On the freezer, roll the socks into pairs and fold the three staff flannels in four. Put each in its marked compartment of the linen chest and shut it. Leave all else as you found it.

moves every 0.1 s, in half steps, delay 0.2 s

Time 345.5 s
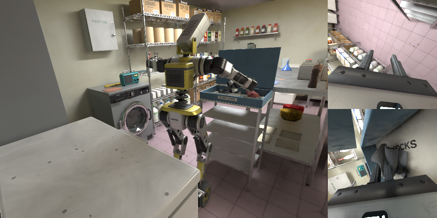C520 R640602645454547575530588463010e646566535 L556572670533582547452558434050e466527652

R489486517505500504500
R484490523505500504500
R481494529505500504500
R480496530506500502500
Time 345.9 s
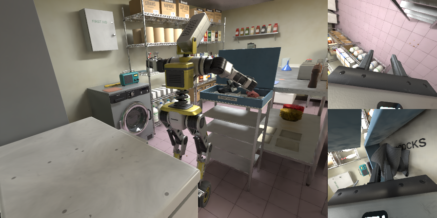C520 R639599647453544576528590465010e645566536 L556572670533582547452558434050e466527652

R481498529
R487500518503500503500
R496502507
R503508497502500501500
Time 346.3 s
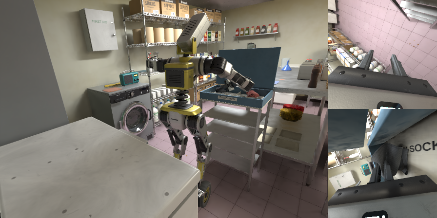C520 R635598653452541578526591469010e643568541 L556572670533582547452558434050e466527652

R506510492
R505508494
hold
hold
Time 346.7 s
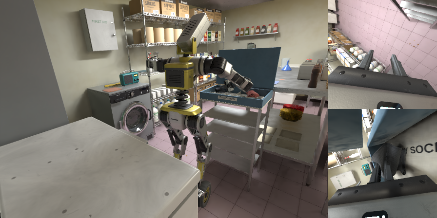C520 R635600654452539578525592470010e642569542 L556572670533582547452558434050e466527652

R500500497498500499500
R501500496497500497514
R502500494497500497500
R501502493497500497495
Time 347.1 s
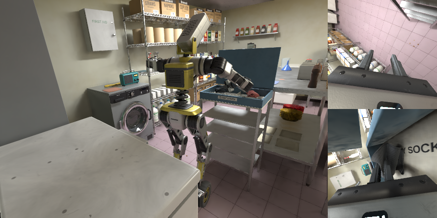C520 R635600653452540578526591469012e642569541 L556572670533582547452558434050e466527652

R502506491495500496500
R504506493494500495504
R506506492493500496500
R506508490493500496506
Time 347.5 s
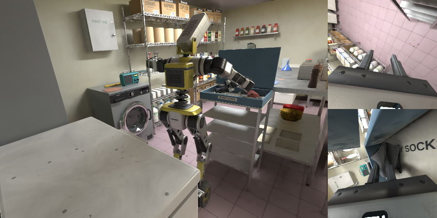C520 R636601651453544577528590466018e643568540 L556572670533582547452558434050e466527652

R507508488493500496500
R509504489494500495500
R509504489494502495500
R509504489494502495500
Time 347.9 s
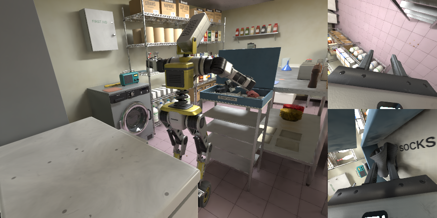C520 R637602649454549574531587461028e645566539 L556572670533582547452558434050e466527652

R510504488491500495500
R513504485491500495500
R511502483491500495500
R510500485494500495500
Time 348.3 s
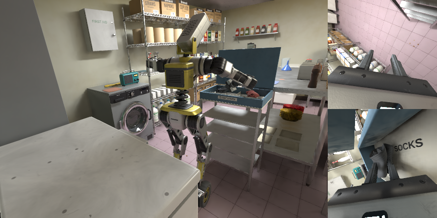C520 R639603647457555572533583456028e646564538 L556572670533582547452558434050e466527652

R506500490497500497500
hold
hold
hold
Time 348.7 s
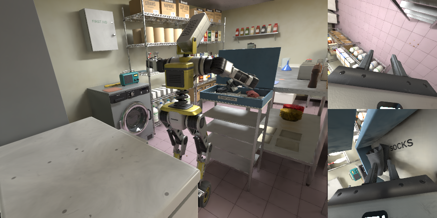C520 R641603644459559570536581453028e648562536 L556572670533582547452558434050e466527652

hold
R503502497498500499500
R506502492497500497500
R512502486494500495500
R517502480491500495500
R516498477491502495500
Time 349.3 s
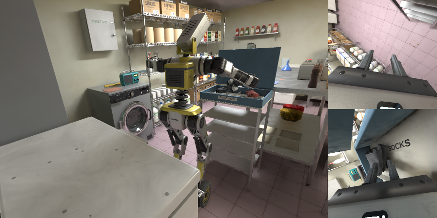C520 R642603643459560569537580452028e648562535 L556572670533582547452558434050e466527652

R514496480494502495504
R514490480495500496500
R513484482495498496500
R511478483495500496500
